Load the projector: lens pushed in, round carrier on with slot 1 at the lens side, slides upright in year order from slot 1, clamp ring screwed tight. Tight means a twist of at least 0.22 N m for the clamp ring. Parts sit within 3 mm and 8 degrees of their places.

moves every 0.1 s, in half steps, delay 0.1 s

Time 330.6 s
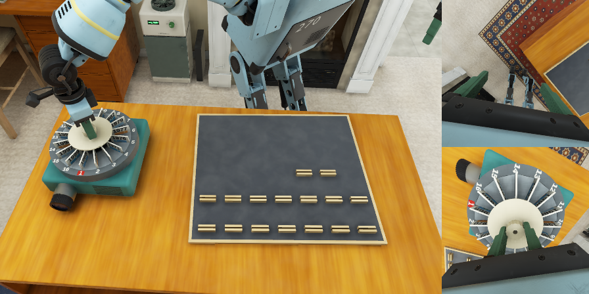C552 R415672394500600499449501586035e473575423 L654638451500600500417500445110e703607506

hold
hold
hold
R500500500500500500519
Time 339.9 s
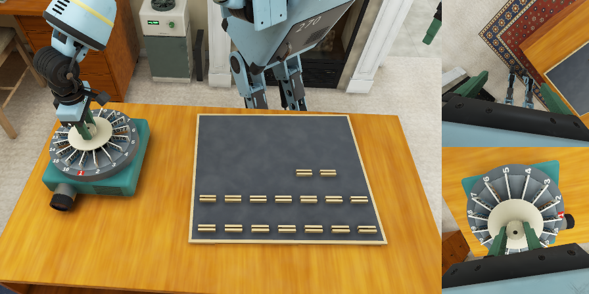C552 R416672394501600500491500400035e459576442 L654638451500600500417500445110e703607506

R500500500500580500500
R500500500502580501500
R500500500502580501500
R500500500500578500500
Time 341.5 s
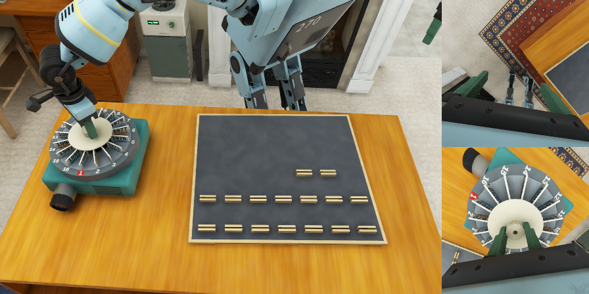C552 R415672394500600499439501579035e476576418 L654638451500600500417500445110e703607506

R500500500500530500500
hold
hold
R500500500500500500519
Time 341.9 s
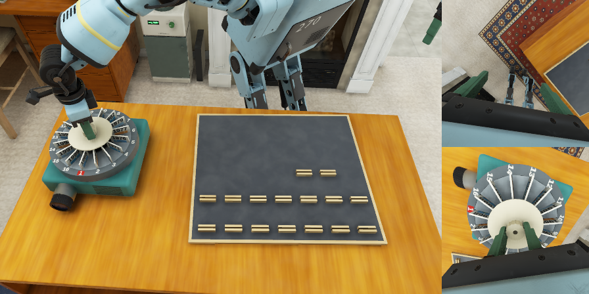C552 R415672394500600499457501590035e478578416 L654638451500600500417500445110e703607506

hold
hold
hold
hold
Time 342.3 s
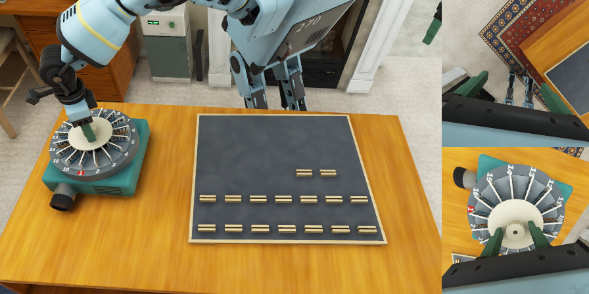C552 R415672394500600499457501590054e478578416 L654638451500600500417500445110e703607506

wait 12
R500500500500486500500
R500500500500462500500
R500500500500444500500
R500500500500438500500
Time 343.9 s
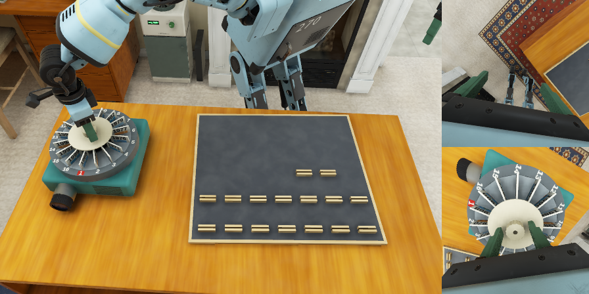C552 R415672394500600499441501581054e477577417 L654638451500600500417500445110e703607506

R500500500500438500500
R500500500500438500500
R500500500500438500500
R500500500500438500500
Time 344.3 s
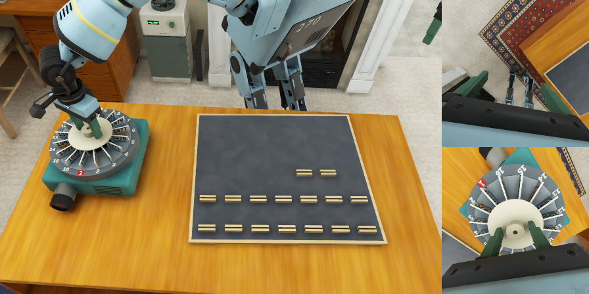C552 R415672394501600499411501545054e474576421 L654638451500600500417500445110e703607506

R500500500500438500500
R500500500500438500500
R500500500500440500500
R500500500500440500500
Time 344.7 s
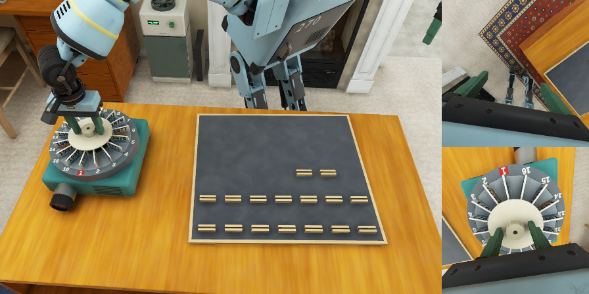C552 R415672394501600499400501500054e471575425 L654638451500600500417500445110e703607506

R500500500500438500500
R500500500500438500500
R500500500500438500500
R502500501500438500500
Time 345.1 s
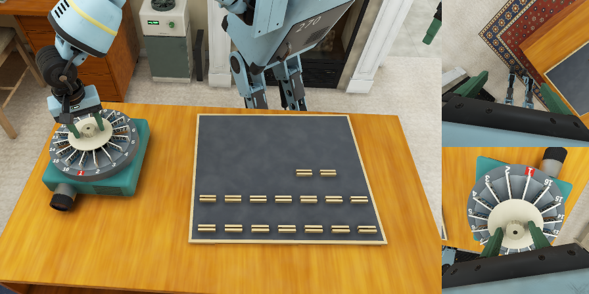C552 R415672394501600500410501456054e468574429 L654638451500600500417500445110e703607506

R502500501500440500500
R500500500500440500500
R500500500500438500500
R500500500500438500500
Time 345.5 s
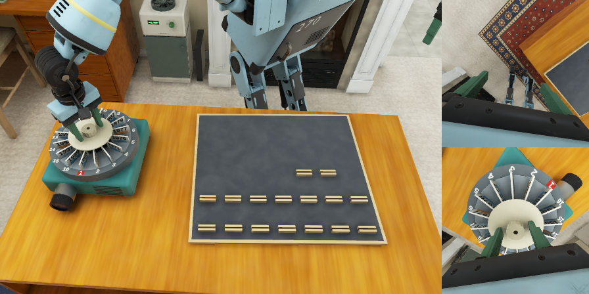C552 R416672394501600500440501420054e465574433 L654638451500600500417500445110e703607506

R500500500500438500500
R500500500500438500500
R499500502500440500500
R499500502500440500500
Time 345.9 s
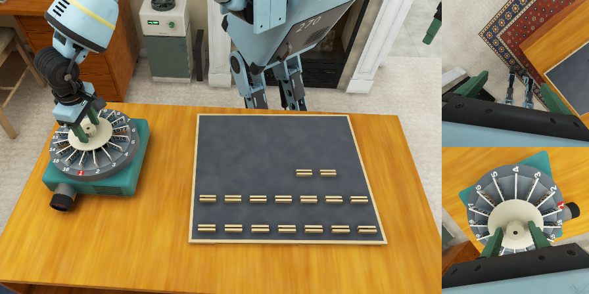C552 R416672394501600501482501402054e463575437 L654638451500600500417500445110e703607506

R500500500500438500500
R498500499500438500500
R498500499500438500500
R500500500500452500500
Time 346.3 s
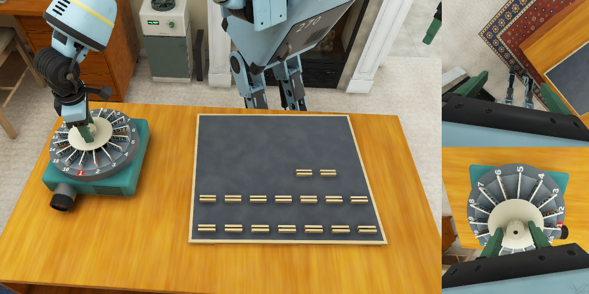C552 R415672394500600501528501404054e460576441 L654638451500600500417500445110e703607506

R503500499500478500500
hold
hold
hold
hold
